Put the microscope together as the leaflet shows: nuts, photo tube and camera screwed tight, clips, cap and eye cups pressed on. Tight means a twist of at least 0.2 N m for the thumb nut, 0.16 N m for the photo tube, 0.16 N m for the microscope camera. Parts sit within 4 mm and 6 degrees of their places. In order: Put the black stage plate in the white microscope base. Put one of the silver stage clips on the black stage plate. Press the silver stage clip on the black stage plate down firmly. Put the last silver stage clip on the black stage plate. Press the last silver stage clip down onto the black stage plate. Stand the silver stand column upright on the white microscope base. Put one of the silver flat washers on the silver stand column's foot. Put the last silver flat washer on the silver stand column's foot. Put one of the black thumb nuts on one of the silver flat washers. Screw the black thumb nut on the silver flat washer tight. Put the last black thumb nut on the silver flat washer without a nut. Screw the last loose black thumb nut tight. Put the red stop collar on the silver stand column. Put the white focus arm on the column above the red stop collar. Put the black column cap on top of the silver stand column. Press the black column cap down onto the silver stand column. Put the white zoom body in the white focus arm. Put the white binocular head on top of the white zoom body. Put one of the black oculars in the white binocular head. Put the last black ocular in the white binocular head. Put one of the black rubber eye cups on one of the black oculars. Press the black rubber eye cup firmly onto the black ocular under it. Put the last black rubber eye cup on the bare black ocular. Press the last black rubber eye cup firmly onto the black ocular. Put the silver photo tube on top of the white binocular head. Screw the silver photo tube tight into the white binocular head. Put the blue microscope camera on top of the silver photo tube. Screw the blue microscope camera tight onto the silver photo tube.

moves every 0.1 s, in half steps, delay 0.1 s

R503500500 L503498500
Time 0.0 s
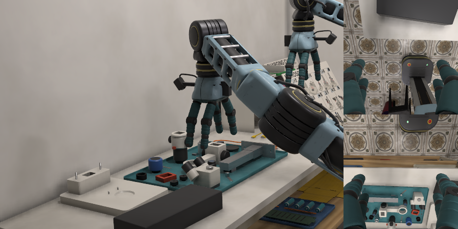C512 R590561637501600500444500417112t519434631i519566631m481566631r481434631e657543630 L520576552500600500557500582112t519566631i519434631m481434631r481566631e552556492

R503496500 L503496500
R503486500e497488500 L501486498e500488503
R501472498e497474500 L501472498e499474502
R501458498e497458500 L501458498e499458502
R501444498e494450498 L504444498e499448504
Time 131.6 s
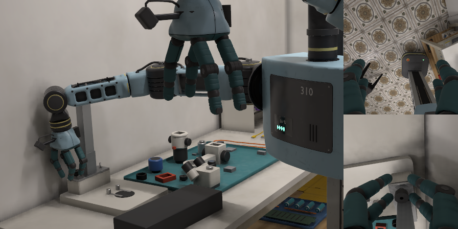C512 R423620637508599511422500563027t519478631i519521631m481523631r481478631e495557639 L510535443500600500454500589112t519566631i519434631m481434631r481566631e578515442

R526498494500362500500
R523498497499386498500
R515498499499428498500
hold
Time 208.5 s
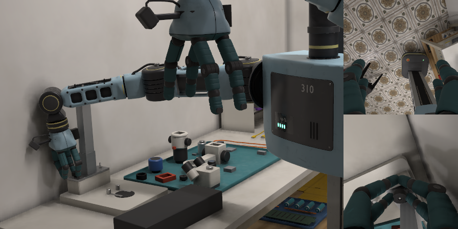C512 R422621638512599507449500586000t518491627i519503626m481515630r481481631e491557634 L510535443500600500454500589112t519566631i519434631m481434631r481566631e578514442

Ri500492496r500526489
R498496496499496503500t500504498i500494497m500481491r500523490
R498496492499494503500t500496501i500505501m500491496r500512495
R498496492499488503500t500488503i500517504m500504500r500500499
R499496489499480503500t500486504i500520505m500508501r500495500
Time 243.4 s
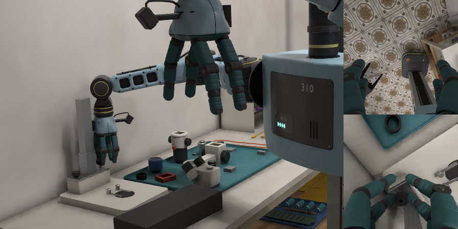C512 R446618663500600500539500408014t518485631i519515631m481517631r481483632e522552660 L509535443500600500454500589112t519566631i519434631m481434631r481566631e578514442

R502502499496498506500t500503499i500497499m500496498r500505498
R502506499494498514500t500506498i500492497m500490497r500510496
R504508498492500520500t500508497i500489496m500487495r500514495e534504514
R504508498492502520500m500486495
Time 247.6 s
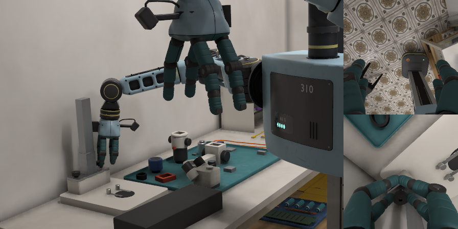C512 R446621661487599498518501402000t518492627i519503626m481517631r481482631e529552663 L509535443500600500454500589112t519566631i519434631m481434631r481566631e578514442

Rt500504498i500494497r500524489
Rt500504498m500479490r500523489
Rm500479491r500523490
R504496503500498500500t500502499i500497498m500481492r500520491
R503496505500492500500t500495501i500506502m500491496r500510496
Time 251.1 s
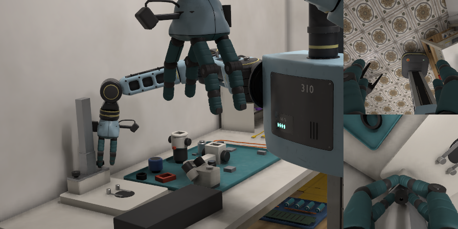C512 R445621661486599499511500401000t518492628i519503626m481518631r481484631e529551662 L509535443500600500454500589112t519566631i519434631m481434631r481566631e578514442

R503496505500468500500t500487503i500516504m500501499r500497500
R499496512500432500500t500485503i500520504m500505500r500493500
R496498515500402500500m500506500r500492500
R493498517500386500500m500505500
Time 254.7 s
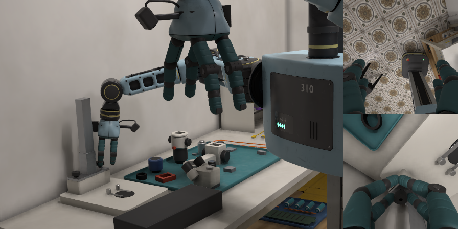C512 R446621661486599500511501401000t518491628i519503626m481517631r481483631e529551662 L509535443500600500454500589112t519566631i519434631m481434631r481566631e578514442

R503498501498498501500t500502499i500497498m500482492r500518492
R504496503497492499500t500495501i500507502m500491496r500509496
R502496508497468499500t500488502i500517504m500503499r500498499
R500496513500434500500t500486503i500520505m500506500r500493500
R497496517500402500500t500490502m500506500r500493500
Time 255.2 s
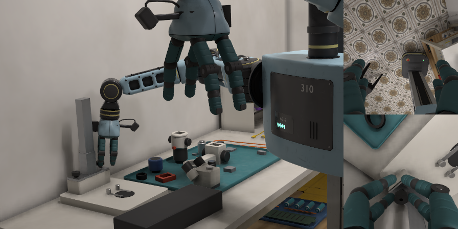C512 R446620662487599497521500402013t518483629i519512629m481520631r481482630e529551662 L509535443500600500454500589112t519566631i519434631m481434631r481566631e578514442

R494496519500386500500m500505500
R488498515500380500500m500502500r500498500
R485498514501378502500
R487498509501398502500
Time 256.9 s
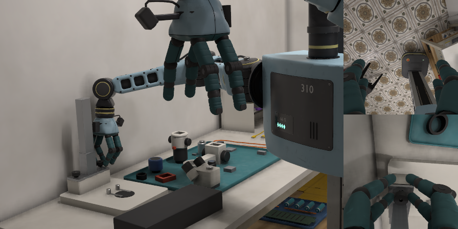C512 R444621665492599490583501444013t518486631i519515631m481519631r481482631e523553661 L509535443500600500454500589112t519566631i519434631m481434631r481566631e578514442

R513496482498618501500t500512494i500482490r500527487
R511498481498612501500t500505497i500491495m500476489r500523489
R508498485498582501500t500503499i500495498m500479491r500520491
R504498491t500502499i500496498m500480491r500518492
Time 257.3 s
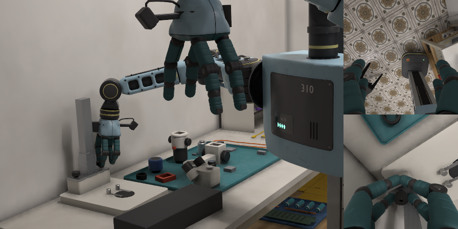C512 R446621662487599497531501405000t518493627i519504626m481518631r481483631e529552662 L509535443500600500454500589112t519566631i519434631m481434631r481566631e578514442

Ri500497498m500481492
Rt500502500i500497499m500482493r500517493
Ri500498499
Rt500502499
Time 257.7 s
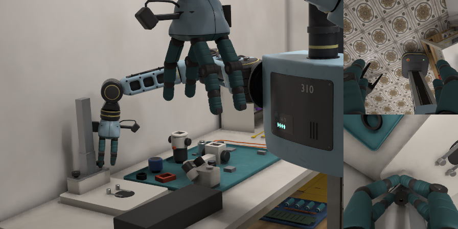C512 R446621661486599499512500401000t518492628i519505627m481518631r481483631e529551663 L509535443500600500454500589112t519566631i519434631m481434631r481566631e578514442

R502496499500498500500t500500499i500499499m500484493r500515494
R500494500500492500500t500493501i500507502m500493497r500506497
R497492504500470500500t500486503i500515504m500503499r500496500
R496492511500434500500t500485503i500517504m500506500r500493500
R494494514500402500500i500513503m500506500r500493500
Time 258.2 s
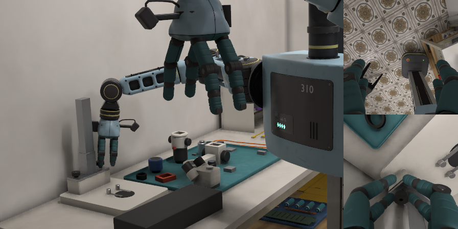C512 R446620662487599497521500402015t518483630i519514629m481520631r481481631e529551662 L509535443500600500454500589112t519566631i519434631m481434631r481566631e578514442

R491496518500386500500
R488498515500380500500m500502500r500498500
R487498513501378502500
R488498508501398502500
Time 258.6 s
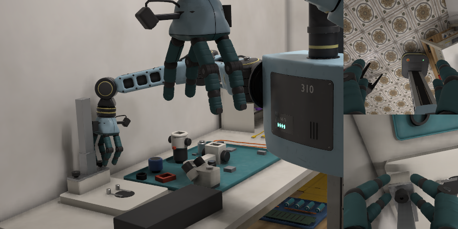C512 R444620664492599490575500434031t518476631i519523631m481524631r481475631e525552661 L509535443500600500454500589112t519566631i519434631m481434631r481566631e578514442

R493496504501436502500
hold
hold
hold
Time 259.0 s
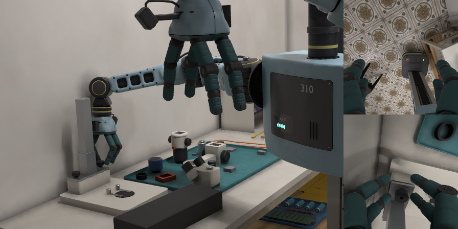C512 R443620665495599487594500466032t518476631i519524631m481524631r481475631e520553659 L509535443500600500454500589112t519566631i519434631m481434631r481566631e578514442

hold
R504504500t500505500i500495500m500494500r500505500
R505506502500504500500t500510500m500490500r500510500
R507506501500510500500t500505500i500495500m500493500r500510500
R506502499501522502500t500505500i500495500m500501500r500505500
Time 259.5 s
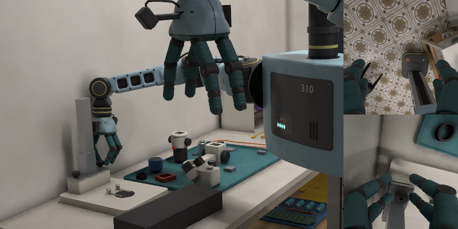C512 R443620665495599488594500466024t518480631i519521631m481520631r481479631e520553659 L509535443500600500454500589112t519566631i519434631m481434631r481566631e578514442

R511502495501552502500t500503500i500495500m500501500r500499500
R515500490500582500500t500503499i500496499m500493498r500506498e532498515
R518498487500606500500t500508497i500487495m500482494r500516494e538500517
R516496483498614501500t500514493i500479489m500473488r500526488
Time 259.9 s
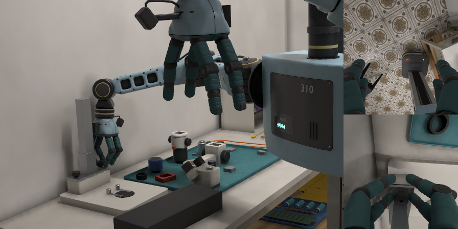C512 R444621665492599490582501443014t518486631i519515631m481520631r481482631e523553660 L509535443500600500454500589112t519566631i519434631m481434631r481566631e578514442

R513498482498618501500i500480489m500473487r500527487
R511498481498612501500t500506497i500489494m500475489r500524489
R506498486498582501500t500503499i500494497m500478491r500521491
Ri500495498m500479491r500520491
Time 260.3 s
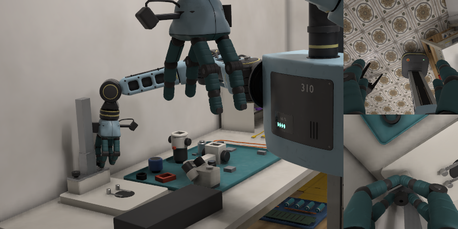C512 R446621662487599497531501405000t518493627i519504626m481518631r481484631e529552662 L510535443500600500454500589112t519566631i519434631m481434631r481566631e578514442

Rt500503499m500480492r500519492
Rt500502499i500496498m500481492r500518492
Ri500497498m500482492
Rt500501500i500497499m500482493r500517493
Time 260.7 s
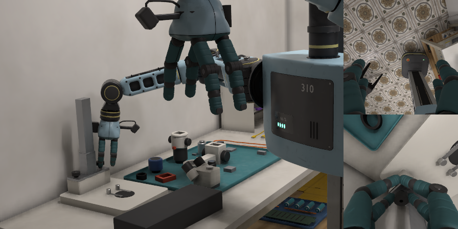C512 R446621661486599499512500401000t518492628i519505626m481518631r481484631e529551662 L509535443500600500454500589112t519566631i519434631m481434631r481566631e578514442

R502496499500498500500t500499500i500499499m500484494r500515494
R504492498500492500500t500494502i500507502m500493497r500506497
R501492502500470500500t500487503i500515504m500502500r500496500
R500492509500434500500t500486503i500518504m500506500r500493500
R496494513500404500500m500506500r500493500
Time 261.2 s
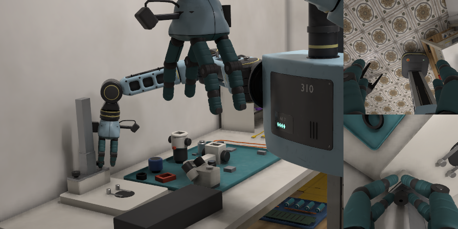C512 R446621661487599498517500401008t518486629i519511628m481519631r481482631e529551662 L509535443500600500454500589112t519566631i519434631m481434631r481566631e578514442

R493498517500386500500
R488500517500380500500t500498500m500502500r500498500
R488498515500376500500
R489498510501398502500
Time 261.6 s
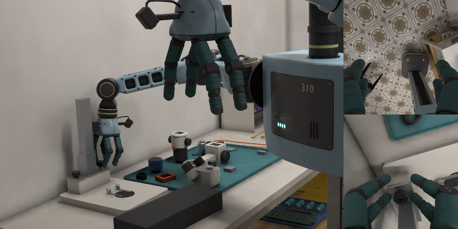C512 R445621664491599491569500428031t518477631i519524631m481524631r481475631e525552661 L510535443500600500454500589112t519566631i519434631m481434631r481566631e578514442

R493498504501436502500
R498498501
hold
hold
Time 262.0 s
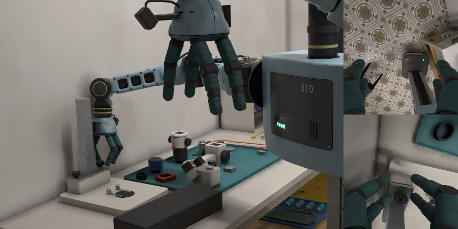C512 R443621665495599487594500465032t518476631i519524631m481524631r481475631e520553659 L509535443500600500454500589112t519566631i519434631m481434631r481566631e578514442

hold
Rt500506500i500495500m500494500r500506500
R499496498501504502500t500503499i500497499m500495499r500504499
R501496497501510502500t500512496i500483495m500482494r500518494
R503496496501522502500t500505500i500496500m500495500r500505500
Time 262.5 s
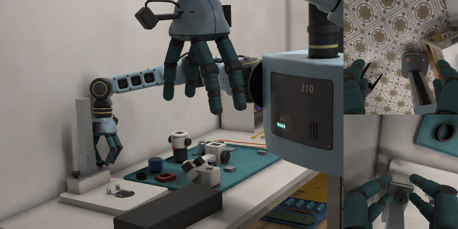C512 R443621665495599488594500465026t518480631i519521631m481521631r481479631e520553659 L509535443500600500454500589112t519566631i519434631m481434631r481566631e578514442

R511496495500552500500t500502501m500502500r500497501
R515496490500582500500t500500502i500501503m500502501e532498515
R518498487500606500500t500504499i500493498m500489497r500510497e537500515
R517498485498614501500t500516493i500476489m500472488r500527488
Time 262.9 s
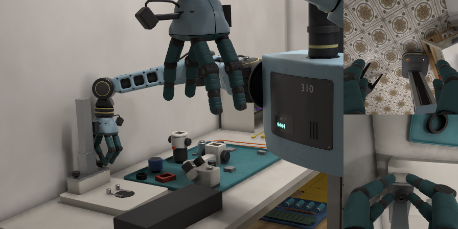C512 R444620665492599490582501443016t518484631i519516630m481521631r481480631e523552660 L509535443500600500454500589112t519566631i519434631m481434631r481566631e578514442

R513498482498618501500t500524486i500465477m500461477r500539477
R511498481498612501500t500517491i500475484m500465480r500535480
R506498486498582501500t500510495i500484490m500470484r500530484
Rt500508496i500487492m500472486r500527486
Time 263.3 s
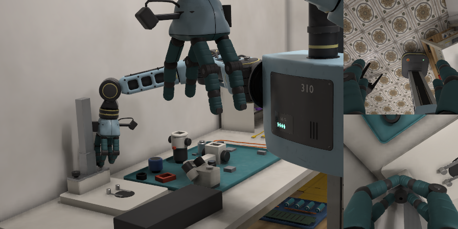C512 R445620662487599497530501405000t518494627i519503626m481517631r481483630e528552662 L509535443500600500454500589112t519566631i519434631m481434631r481566631e578514442

Rt500507497i500489494m500475488r500525488
Rt500506497i500490495m500476489r500524489
Rt500505498i500491496m500477490r500522490
Ri500492496m500478491r500522491
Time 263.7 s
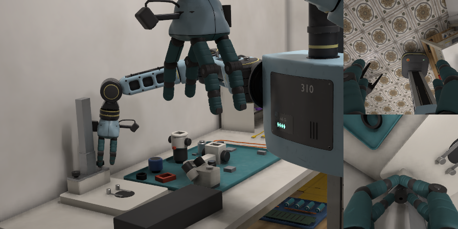C512 R446620661486599499512501401000t518493627i519504626m481517631r481483630e529551662 L509535443500600500454500589112t519566631i519434631m481434631r481566631e578514442

R504498500500498500500t500503499i500494497m500481492r500519492
R504498503499492498500t500495501i500504501m500490496r500509496
R504498507499468498500t500487503i500516504m500502500r500497500
R500498513499432498500t500485503i500519504m500506500r500493500
R496498518500402500500i500516504m500506500r500493501
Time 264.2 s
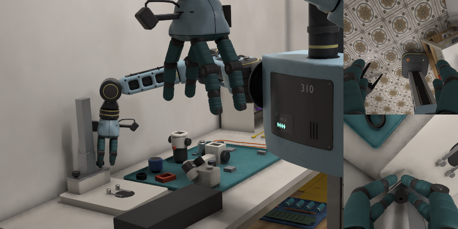C512 R446620662487599497521500402011t518484630i519512629m481519631r481481630e529551662 L509535443500600500454500589112t519566631i519434631m481434631r481566631e578514442

R491498518500386500500i500509502m500506500
R488498515501380502500m500502500
R486498512501378502500t500499500r500499500
R486498507501398502500
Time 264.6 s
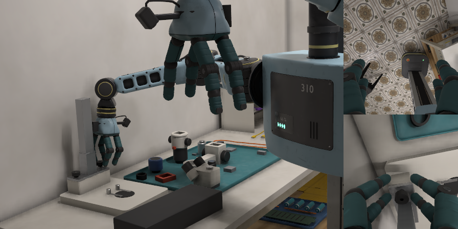C512 R444620665492599490576500435031t518477631i519524631m481525631r481476631e524552661 L509535443500600500454500589112t519566631i519434631m481434631r481566631e578514442

R493498504501436502500
R498498501
hold
hold
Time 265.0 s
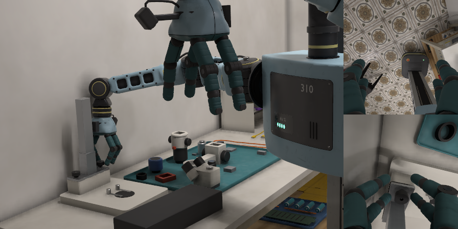C512 R443620666495599488594500466032t518476631i519524631m481525631r481475631e520553659 L509535443500600500454500589112t519566631i519434631m481434631r481566631e578514442

hold
R504498498500502500500t500506500i500495500m500494500r500506500
R504500498500504500500t500510500m500489500r500511500
R506498499500512500500t500505500i500495500m500493500r500507500
R507498496500522500500t500505500i500495500m500501500r500505500
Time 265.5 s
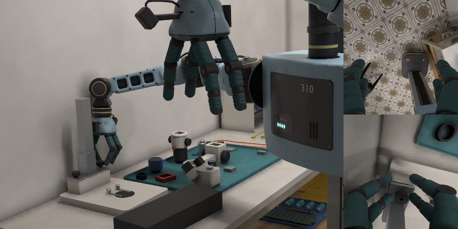C512 R443620665495599488594500466024t518481631i519521631m481520631r481480631e520553659 L509535443500600500454500589112t519566631i519434631m481434631r481566631e578514442

R511498495500552500500i500495500m500501500r500500499
R515498490500582500500t500505498i500493497m500490497r500509497e535498516
R518498487500606500500t500510495i500484493m500479492r500519492e539498516
R518496482499616503500t500515493i500477488m500472487r500527487e536498513
